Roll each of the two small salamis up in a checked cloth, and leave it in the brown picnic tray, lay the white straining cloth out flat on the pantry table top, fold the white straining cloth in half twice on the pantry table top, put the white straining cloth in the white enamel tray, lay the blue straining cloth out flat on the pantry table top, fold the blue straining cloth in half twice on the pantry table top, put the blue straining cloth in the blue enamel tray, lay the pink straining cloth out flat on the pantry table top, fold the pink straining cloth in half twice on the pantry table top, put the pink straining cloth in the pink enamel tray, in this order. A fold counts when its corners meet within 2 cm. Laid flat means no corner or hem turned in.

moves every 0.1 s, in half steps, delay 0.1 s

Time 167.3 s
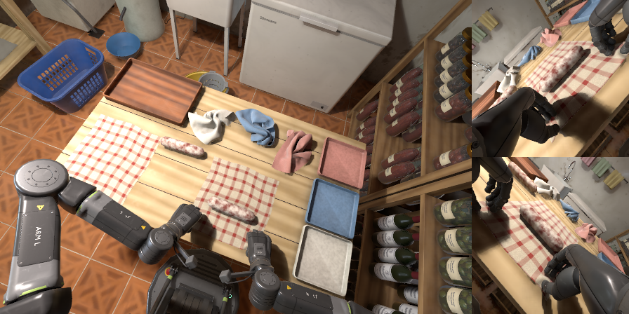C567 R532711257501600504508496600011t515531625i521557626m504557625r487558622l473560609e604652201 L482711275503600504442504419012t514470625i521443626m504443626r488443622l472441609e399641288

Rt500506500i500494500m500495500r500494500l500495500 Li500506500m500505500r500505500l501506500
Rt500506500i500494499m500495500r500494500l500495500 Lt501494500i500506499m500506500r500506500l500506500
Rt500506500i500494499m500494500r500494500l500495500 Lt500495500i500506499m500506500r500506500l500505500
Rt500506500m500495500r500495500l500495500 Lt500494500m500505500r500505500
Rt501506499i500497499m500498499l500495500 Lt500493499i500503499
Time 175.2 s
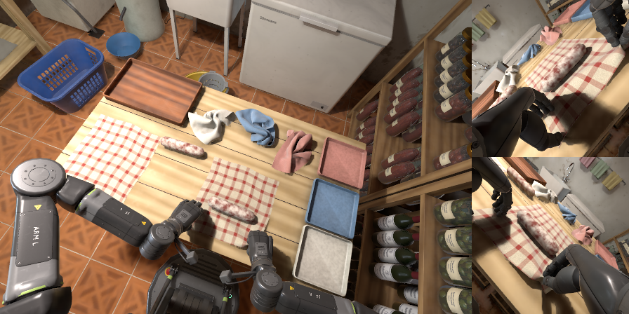C567 R532706257501600505508495600000t514539625i521549625m504549626r487547622l473549609e604649202 L482711277501600502442502418044t514486624i521428626m504427625r487428622l472428609e398639288

Li500506500m500505500r500506500l500505500
Lt501493500i500506500m500505500r500506500l500505500
Lt501493500i500507500m500505500r500506500l501505500
Lt501492500i500507500m500505500r500506500l501505500
Lt501492500i500507500m500505500r500506500l500504500
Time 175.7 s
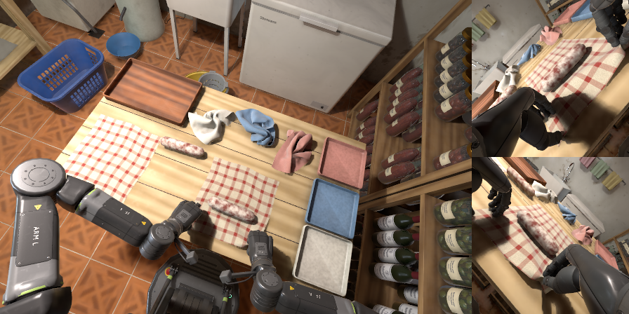C567 R532706257501600505508495600000t514539625i521549625m504549626r487547622l473549609e604649202 L482711277501600502442502418032t514484625i521438626m504436625r487438622l472437609e398639288

Lt501492500i500507500m500505500r500506500l500504500
Lt501491500i500507500m500505500r500506499l500504500
Lt501491500i500507499m500505500r500506499l500504500
Lt501490499i500507498m500505500r500506500l500504500
Lt501489500m500505500r500505500l500504500
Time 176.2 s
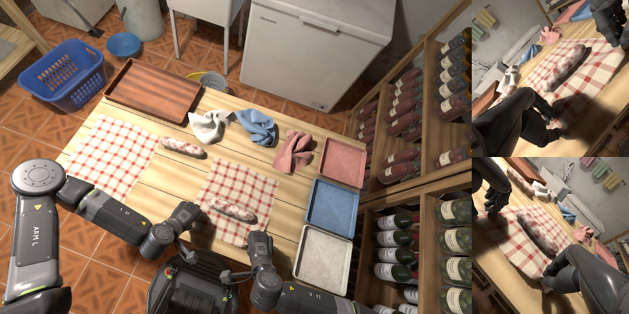C567 R532706257501600505508495600000t514539625i521549625m504549626r487547622l473549609e604649202 L482711277501600502442502418017t514478625i521448626m504444626r487447621l472443609e398639288

Lt500490499m500506499r500504500l500505500
Lt500492500m500506500l500505500
Lt500498499m500505500
Lt501493498m500500499
Lt501489497i500502499m500501498
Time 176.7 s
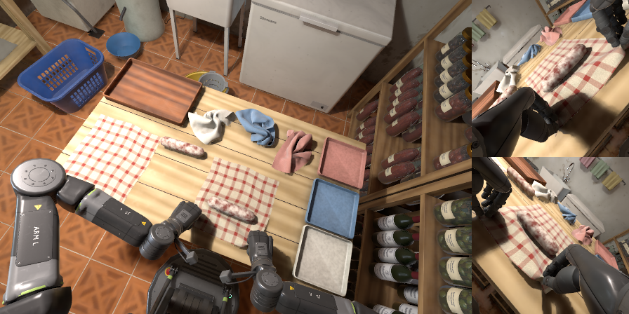C567 R532706257501600505508495600000t514539625i521549625m504549626r487547622l473549609e604649202 L482711277501600502442503419000t514468625i521453624m504452626r487453622l472450609e398640288

Lt501490498m500500499
hold
hold
L499498499
L499494499
L499486499i499503499
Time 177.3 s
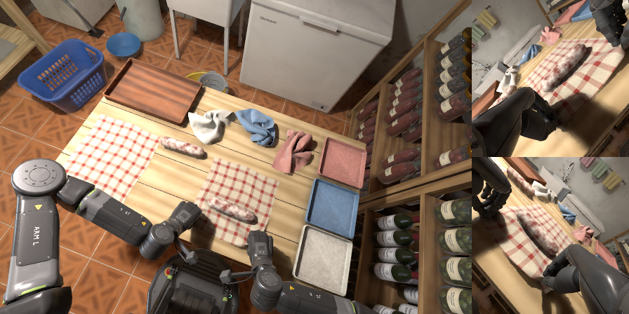C567 R532706257501600505508495600000t514539625i521549625m504549626r487547622l473549609e604649202 L482711277501600503442503418000t515462623i521453624m504451625r487453622l472451609e398640288

L500480497e497482503
L498476496
L498478496
L500482497
L499488499
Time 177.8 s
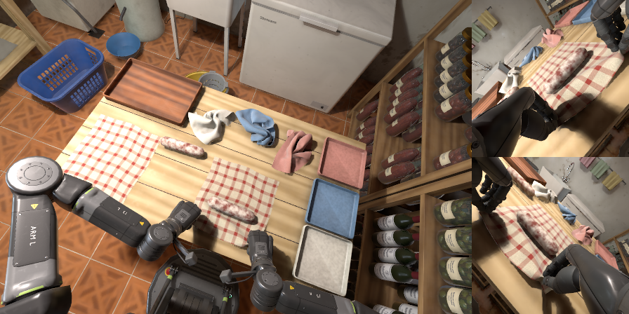C567 R532706257501600505508495600000t514539625i521549625m504549626r487547622l473549609e604649202 L482707277502600503442503418000t514462623i521452625m504451625r487453622l472451609e398637288

hold
hold
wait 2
R502490504499500501500 L503488503
R503480511497500500500 L505478510497500500500
R506468517494500500500 L508468515
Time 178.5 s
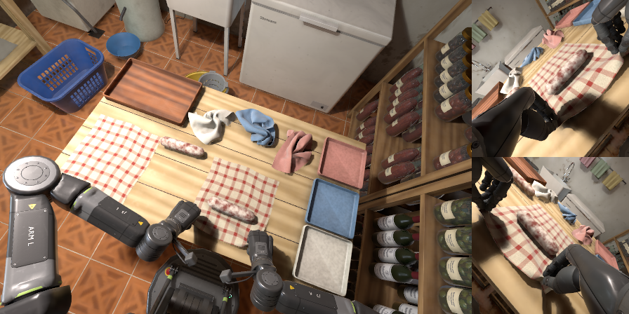C567 R532705257500600504508496600000t514539625i521549625m504549626r487547622l473549609e604649202 L482705277501600503442503418000t514462623i521452625m504451625r487453622l472451609e398636288

R505464521494500500500 L506466520497500503500
R508464524493500502500 L508464524496500504500
R510468528492500500500e498468514 L510466528493500505500e503462500
R513470531490500499500e495470517 L511470529492500506500
R511472535489500500500e494474519 L513472533492500506500
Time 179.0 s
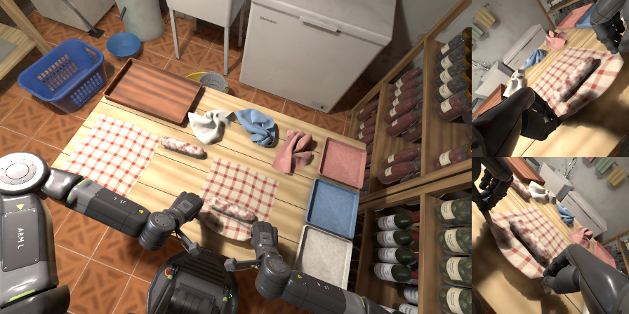C567 R534697263500600498509502600000t514539625i521549625m504549626r487547622l473549609e604642204 L484697282499600499442498418000t514462623i521452625m504451625r487453622l472451609e397628288

R513476536490500502500e492478517 L514478535492500506500
R513480539490500502500 L516482536490500507500
R513488539487500502500 L516488536489500506500
R514494540486500501500 L514494540489500506500
R513504539486500501500 L514504540488500508500
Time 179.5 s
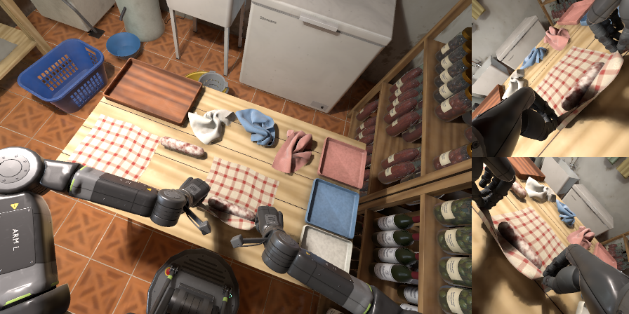C567 R538692272499599488508512599000t514539625i521549625m504549626r487547622l473549609e603637209 L488692291493599490443488419000t514462623i521452625m504451625r487453622l472451609e400622288

R513512536485500502500 L514512538486500509500
R511520532483500501500 L513520533488500510500
R510526528483500501500 L510526528488500510500
R507534522486500501500 L508532521489500509500
R505536515487500502500 L506536514490500507500e531514507
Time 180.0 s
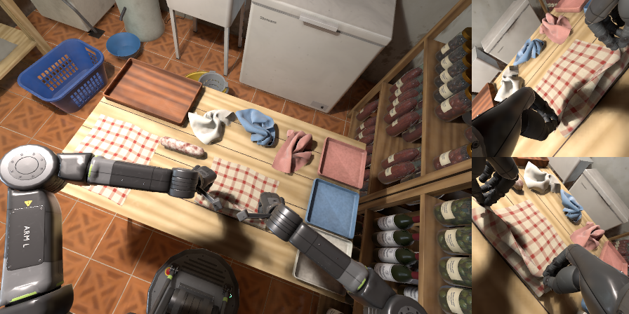C567 R541695280498597475508525596000t514539625i521549625m504549626r487547622l473549609e599638216 L491695299486597480444475421000t514462623i521452625m504451625r487453622l472451609e407624290

R503530508492500500500 L503532508493500505500
R502520504494500500500 L502520504494500503500
hold
L500500500
R499498499
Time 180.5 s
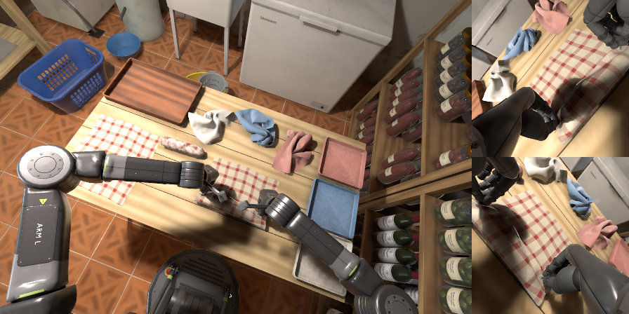C567 R542703284497594466508534594000t514539625i521549625m504549626r487547622l473549609e596641219 L492703302480594472446466423000t514462623i521452625m504451625r487453622l472451609e411627291

R499498499
hold
R499500501 L500500500
R502502504497500500500 L502504504499500501500
R502504507494500500500 L503506508497500503500
R503506508494500500500 L503506511496500504500
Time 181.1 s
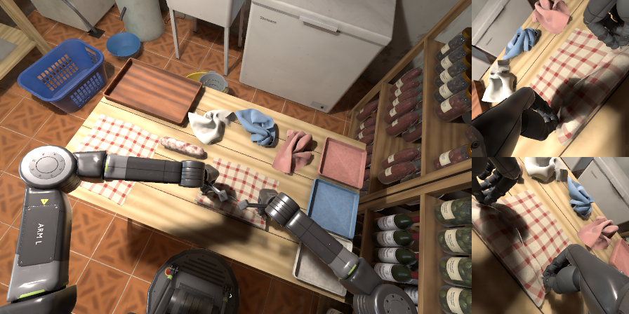C567 R542704284497594465508535593000t514539625i521549625m504549626r487547622l473549609e596641220 L492704303480594472446465424000t514462623i521452625m504451625r487453622l472451609e412627291

R502504507 L502504507
L501502501497500500500
hold
L499498499500500500500
hold
